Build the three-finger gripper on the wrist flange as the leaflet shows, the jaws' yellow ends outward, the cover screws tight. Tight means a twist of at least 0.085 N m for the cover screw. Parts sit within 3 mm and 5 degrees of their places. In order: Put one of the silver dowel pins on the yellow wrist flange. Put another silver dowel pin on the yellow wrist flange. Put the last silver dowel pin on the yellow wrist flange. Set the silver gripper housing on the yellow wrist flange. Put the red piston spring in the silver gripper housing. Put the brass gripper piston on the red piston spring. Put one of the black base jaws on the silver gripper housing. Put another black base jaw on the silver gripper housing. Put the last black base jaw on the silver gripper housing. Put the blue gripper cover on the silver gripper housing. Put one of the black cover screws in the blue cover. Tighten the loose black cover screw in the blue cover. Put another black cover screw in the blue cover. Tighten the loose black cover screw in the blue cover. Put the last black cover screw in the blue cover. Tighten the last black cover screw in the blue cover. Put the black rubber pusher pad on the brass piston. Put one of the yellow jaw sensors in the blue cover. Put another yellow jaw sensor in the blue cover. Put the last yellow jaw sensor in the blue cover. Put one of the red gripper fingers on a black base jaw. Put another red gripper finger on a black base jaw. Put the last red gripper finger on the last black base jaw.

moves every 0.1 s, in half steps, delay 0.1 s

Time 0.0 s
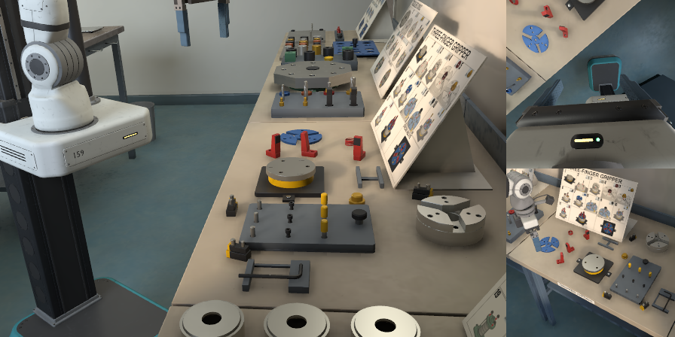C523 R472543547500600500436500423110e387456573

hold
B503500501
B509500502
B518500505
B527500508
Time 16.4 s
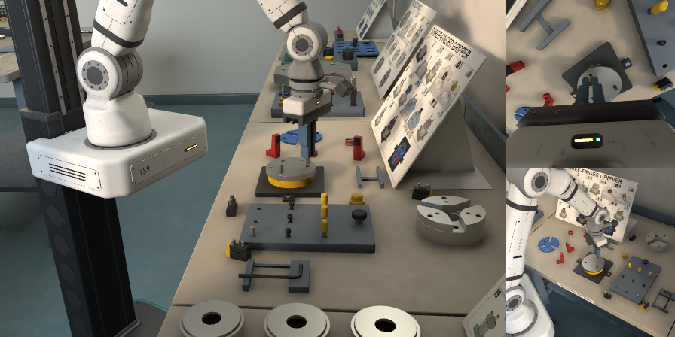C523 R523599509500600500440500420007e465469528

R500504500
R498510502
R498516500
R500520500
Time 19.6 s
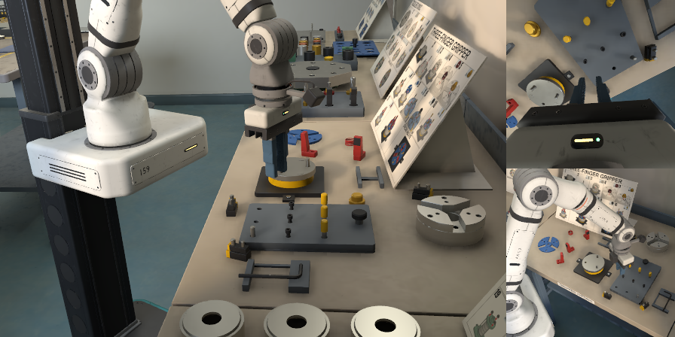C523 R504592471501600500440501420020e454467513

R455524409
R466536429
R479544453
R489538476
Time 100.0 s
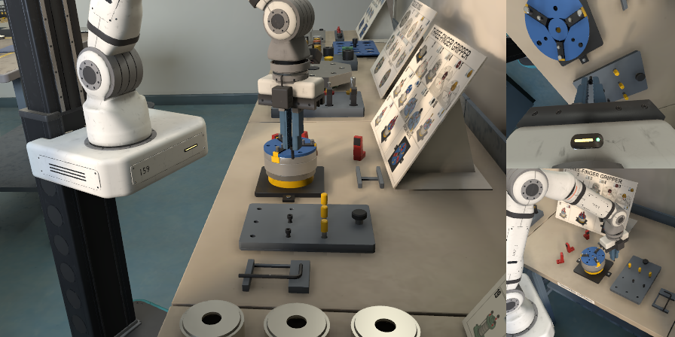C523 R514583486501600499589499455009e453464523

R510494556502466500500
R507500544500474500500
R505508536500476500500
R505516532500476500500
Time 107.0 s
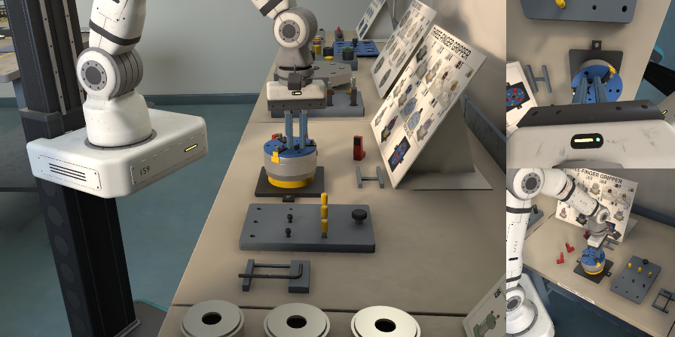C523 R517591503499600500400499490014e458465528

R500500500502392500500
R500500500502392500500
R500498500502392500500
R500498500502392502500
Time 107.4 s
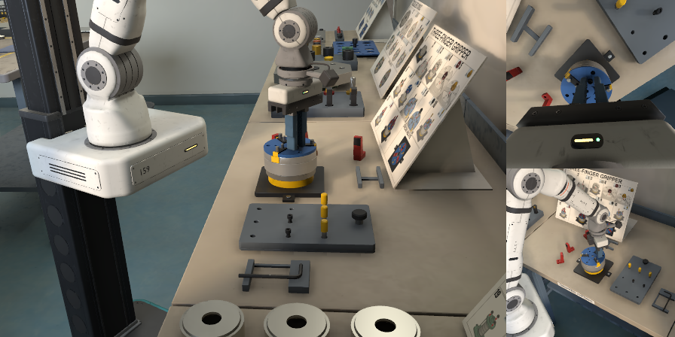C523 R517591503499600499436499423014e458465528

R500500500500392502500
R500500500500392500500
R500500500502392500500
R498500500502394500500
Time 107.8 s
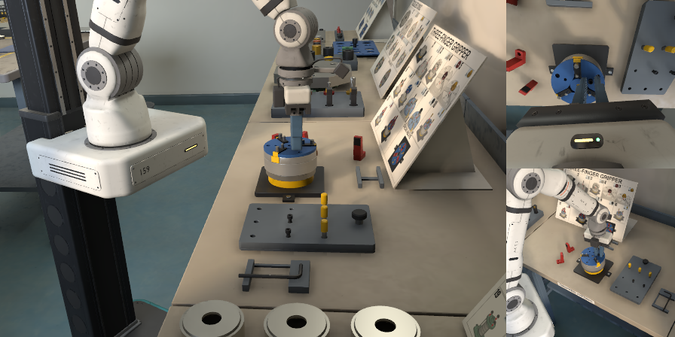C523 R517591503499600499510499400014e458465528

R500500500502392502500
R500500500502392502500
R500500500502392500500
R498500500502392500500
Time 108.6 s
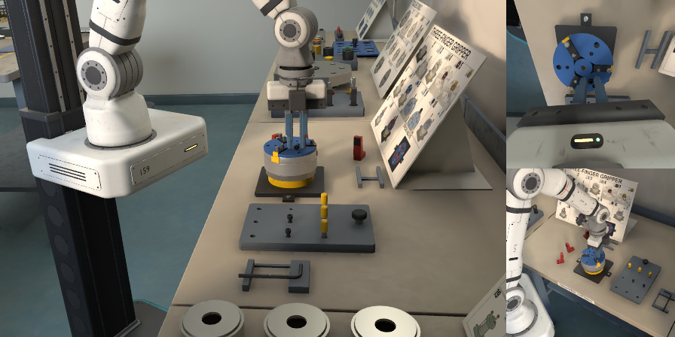C523 R517591503499600499600501509014e458465528

R500500500502396500500
R500500500502412500500
R500500500500434500500
R500500500500462500500
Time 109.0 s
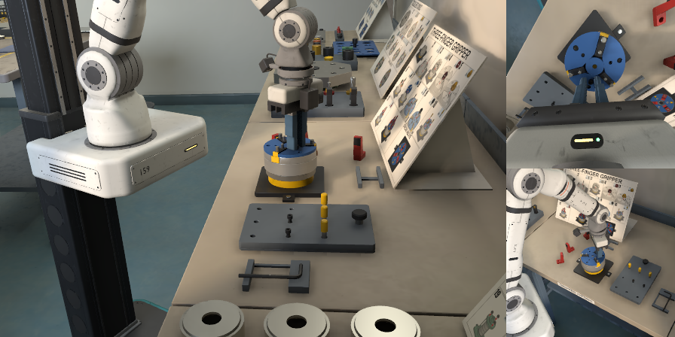C523 R517591503499600500568501573014e458465528

hold
hold
R500500500500502500486
hold
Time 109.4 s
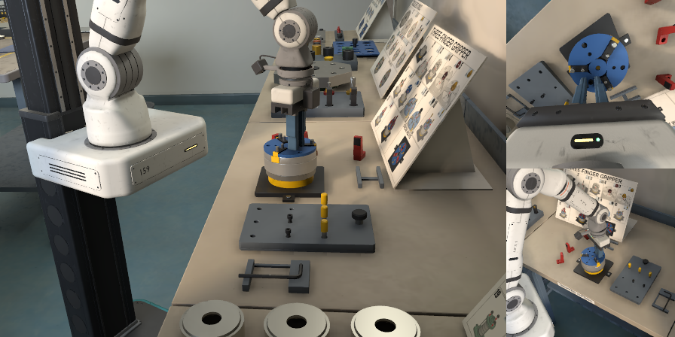C523 R517591503499600499555501584014e458465528

hold
hold
hold
hold
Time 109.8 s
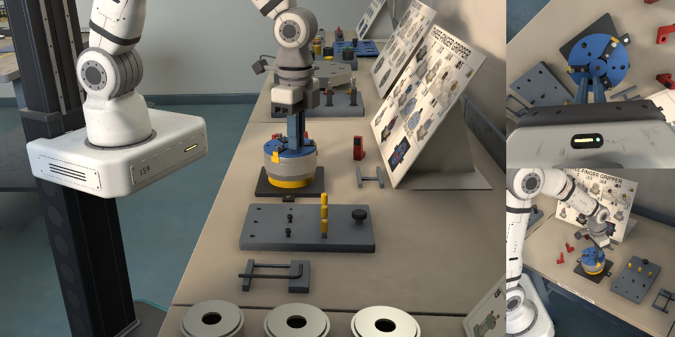C523 R517591503499600499556501583009e458465528

hold
hold
R500498500500524500500
R500498500500554500500
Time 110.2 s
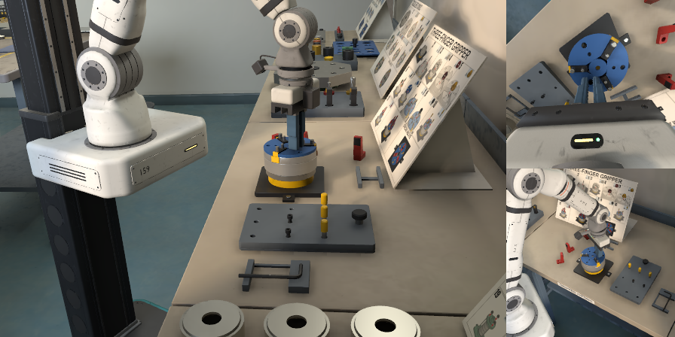C523 R517591503499600499556501583009e458465528

R500498500498582500500
R500498500498602500500
R500498498498612500500
R500498498498614498500
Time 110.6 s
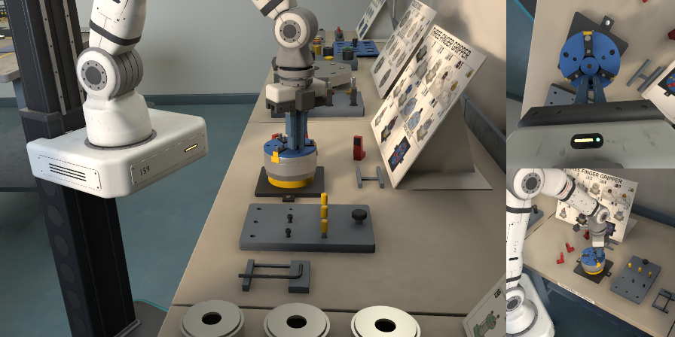C523 R517591503499600499591501542009e458465528

R498498498498614498500
R498498500498614500500
R498498500498614500500
R500498500498614500500
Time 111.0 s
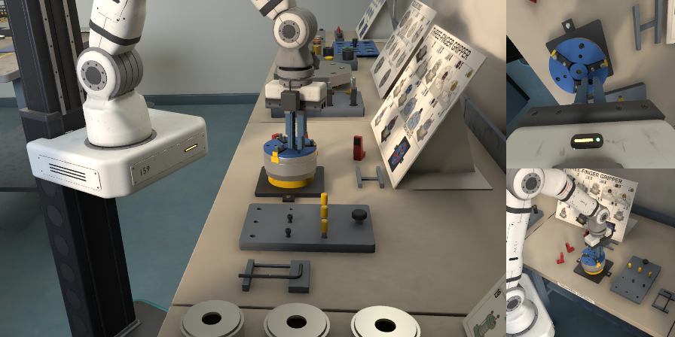C523 R517591503499600499588500453009e458465528

R498498500498614500500
R498498500500614500500
R498498500500614500500
R498498502498614500500
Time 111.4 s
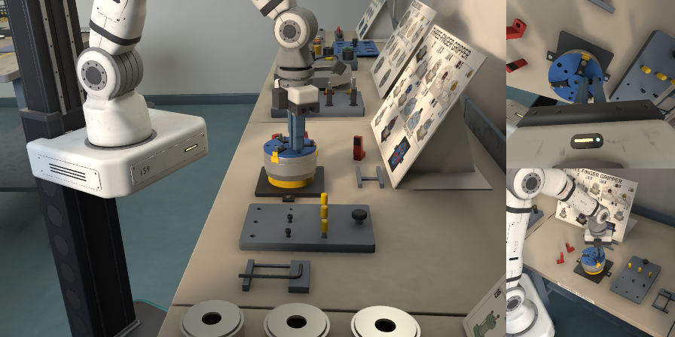C523 R517591503499600499525500403009e458465528

R498498502498614500500
R498500502498614500500
R500500502500616498500
R500500502498616498500
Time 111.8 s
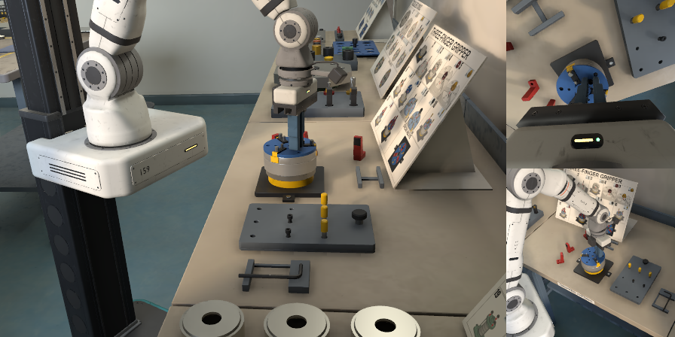C523 R517591503499600499446498416009e458465528

R500500502498614500500
R500500502500614500500
R500500502500614498500
R500500502498614498500
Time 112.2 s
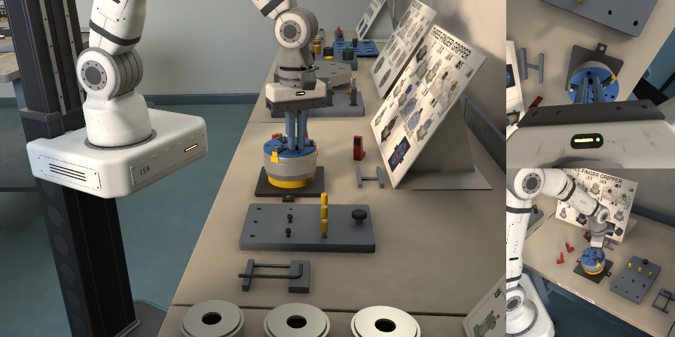C523 R517591503498600499404498474009e458465528

R500500502498614498500
R500500502500614498500
R500500502500614498500
R502500502498614500500
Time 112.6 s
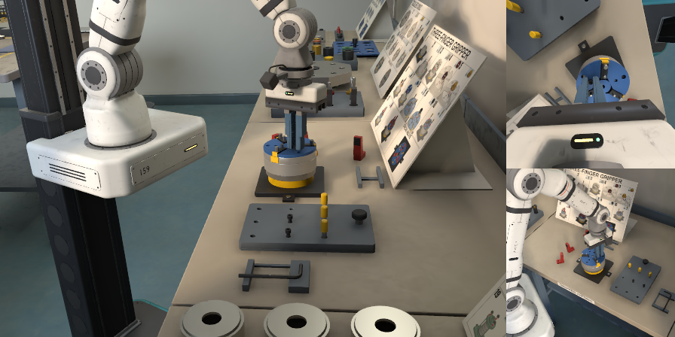C523 R517592503499600499415500553009e458465528

R502500502498614500500
R502500502498612498500
R500500502498594498500
R500498500500570498510
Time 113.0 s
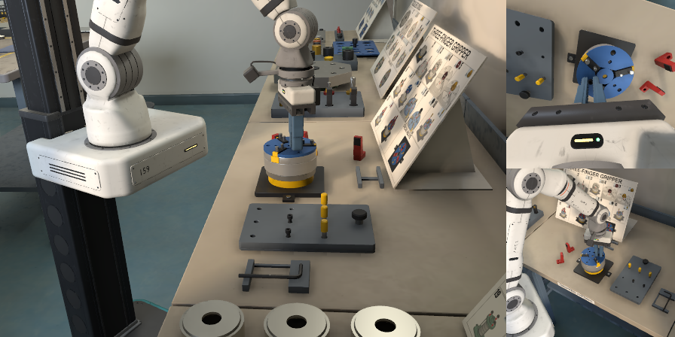C523 R517592503499600499481500598009e458465528

R500498500500540500505
hold
hold
hold
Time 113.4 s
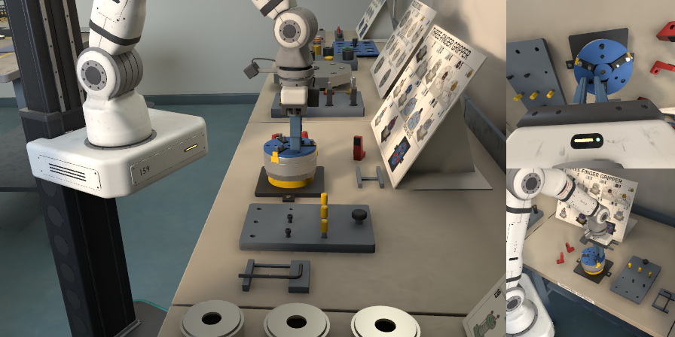C523 R517591503499600499515501599014e458465528

R500500500
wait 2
R500500500500484500500
R500500500500464500500
R500500500502434500500
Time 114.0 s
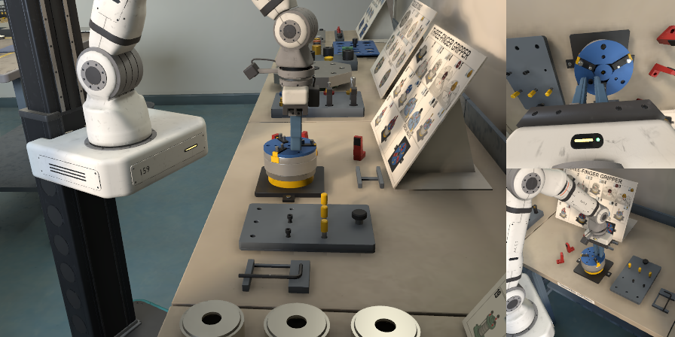C523 R517591503499600499507501600014e458465528

R500500500502408500500
R500498500502396500500
R500498500502392500500
R500500500502392500500
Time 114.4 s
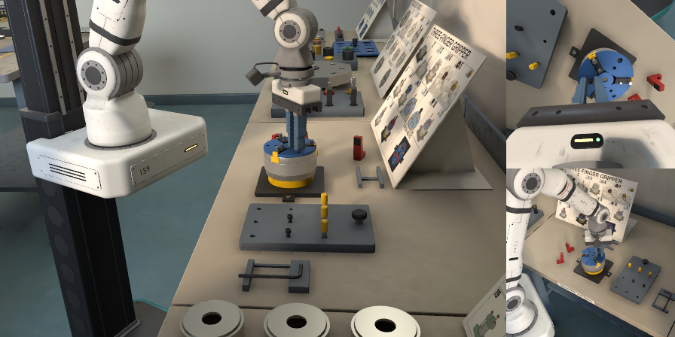C523 R517591503499600500445500583014e458465528

R500500500500392500500
R500500500500392500500
R498500500502392502500
R498500500502392502500
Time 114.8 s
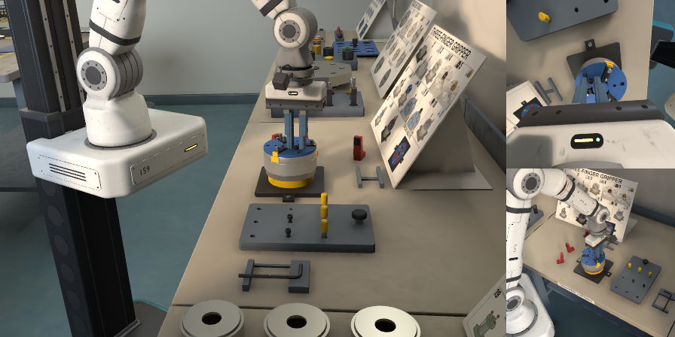C523 R517591503499600499402499520014e458465528

R500500500502392500500
R500498502502392500500
R500498500502394502500
R500500500500394502500
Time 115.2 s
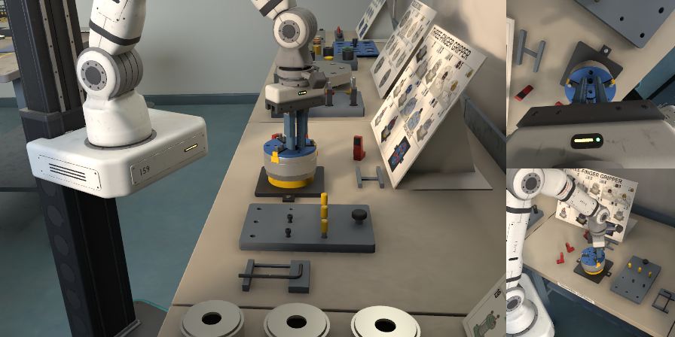C523 R517591503499600500417499445014e458465528

R500500500502392500500
R500500500502392500500
R500500500502392500500
R500500500500392500500
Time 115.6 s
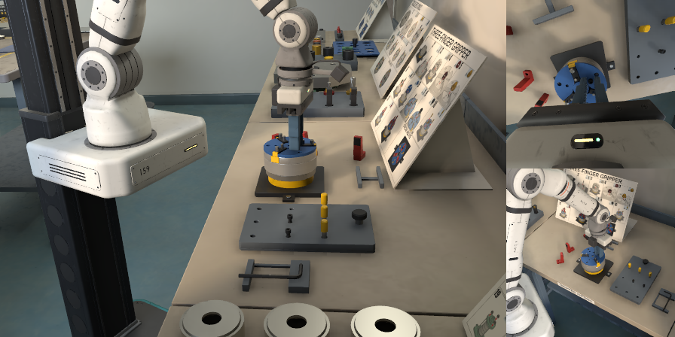C523 R517591503499600499479499402014e458465528

R500500500500392500500
R500498500502392502500
R500500500502392502500
R500500500502392500500
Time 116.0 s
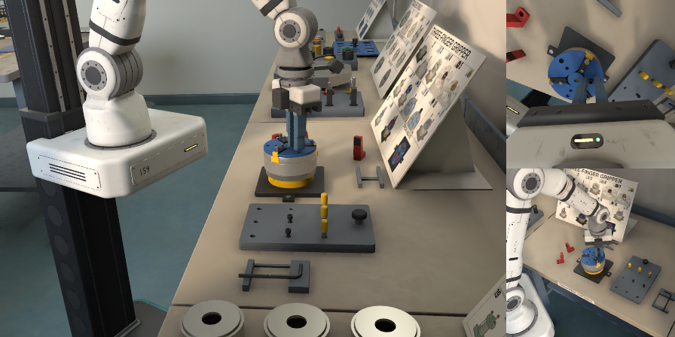C523 R517591503499600499546500411014e458465528

R498500500502392500500
R500498500502392500500
R500500500500392500500
R500500500500392500500
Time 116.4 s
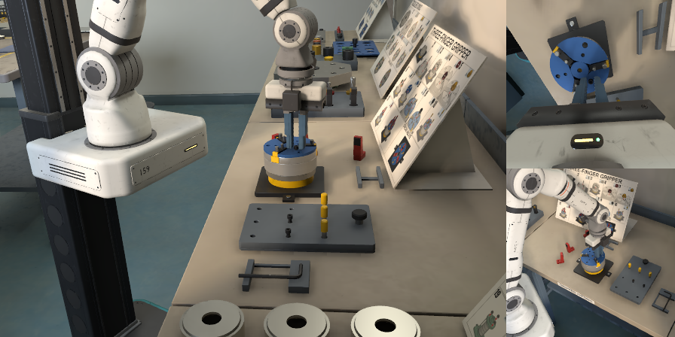C523 R517591503499600500598501479014e458465528

R500500500502392500500
R500500500502392500500
R500500500502396500500
R500498500500412500500
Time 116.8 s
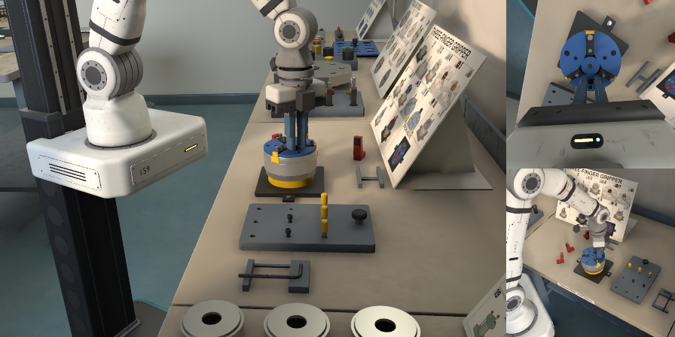C523 R517592503499600499584501554014e458465528

R500498500500434500500
R500500500500462500500
hold
hold
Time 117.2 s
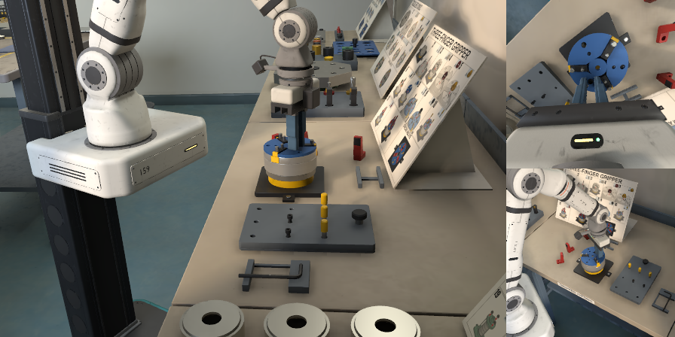C523 R517591503499600499556501583014e458465528

R498500500500502500486
hold
hold
hold
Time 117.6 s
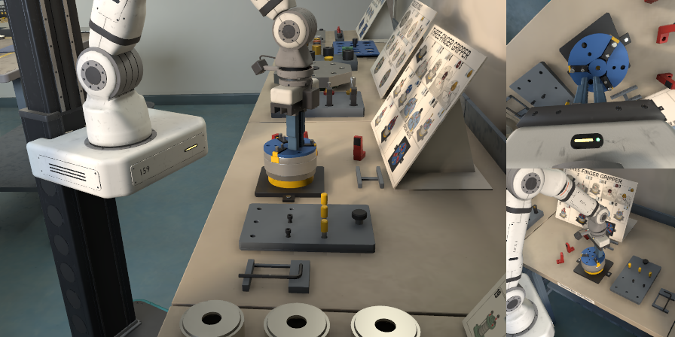C523 R517591503499600499556501583009e458465528

hold
hold
R500500500500524500500
R500500500500554500500
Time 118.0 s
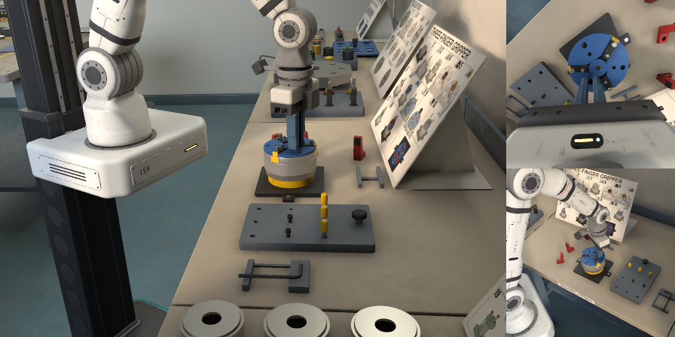C523 R517591503499600499557501582009e458465528

R500500500500582500500
R500500500498602500500
R500500500498612500500
R500500500498614500500
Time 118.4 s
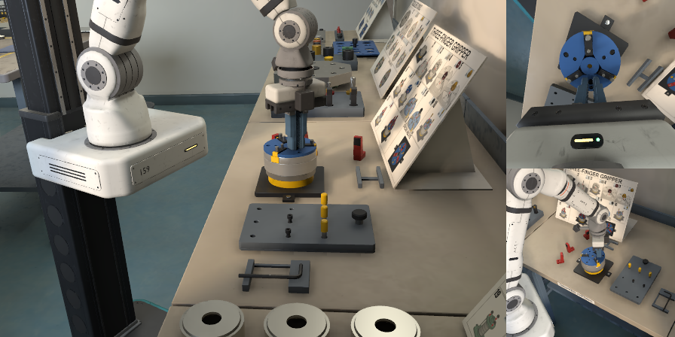C523 R517591503499600500591501542009e458465528

R500500500498614500500
R500500500498614500500
R500500500498614500500
R500500500498614498500
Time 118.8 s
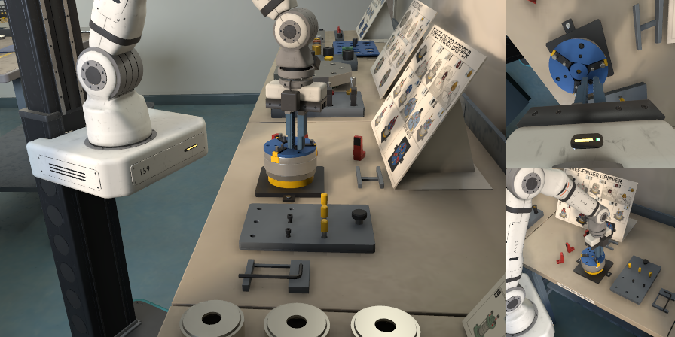C523 R517592503499600499592501461009e458465528

R500500500498614498500
R498500500498614500500
R498500500498614500500
R498500500498614500500
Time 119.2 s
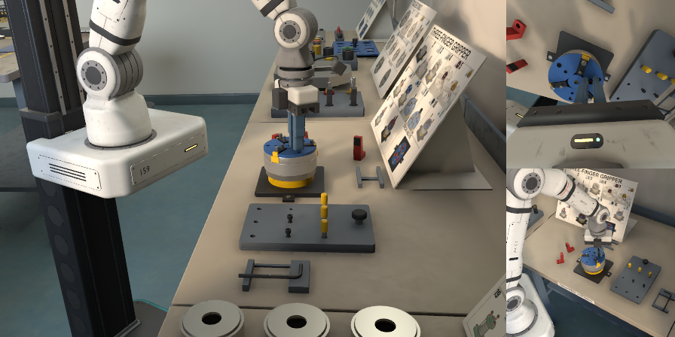C523 R517592503499600499524499403009e458465528

R498500500500614500500
R498500500500614500500
R498500502498614500500
R498500502498614500500
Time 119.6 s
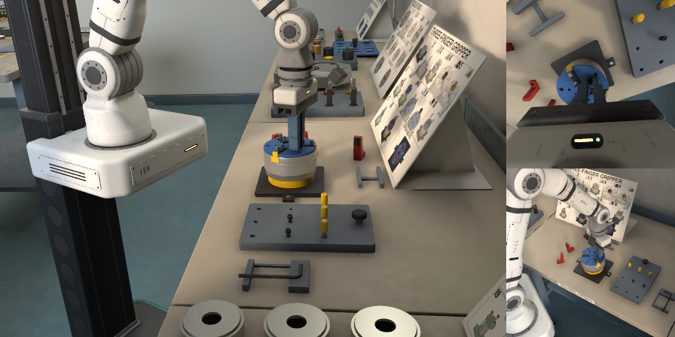C523 R517592503499600500445499416009e458465527

R498500502498614500500
R498500502498614500500
R500500502498614498500
R500500502500614498500
